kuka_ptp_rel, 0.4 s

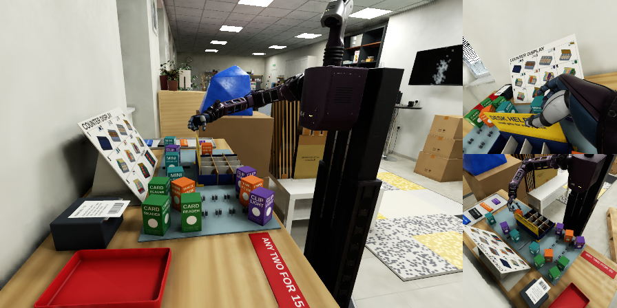R joints 45 71 -59 97 142 -22 -3, 525 -216 188, 9 89 -45, 100 -7 7, 35, tips 12 10 106, 18 72 107, 4 43 92, -9 34 55, -18 33 50. Torso joints 754. Base. Camera 583 772 386, -21 -93 -30, -98 21 4

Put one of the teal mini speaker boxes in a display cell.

GRIP(60.0)
SET_thumb({thumb_x -0.1, thumb_y -9.1, thumb_z -2.0})
SET_index({index_x -2.3, index_y 6.8, index_z -2.0})
SET_middle({middle_x 0.9, middle_y -1.8, middle_z -15.9})
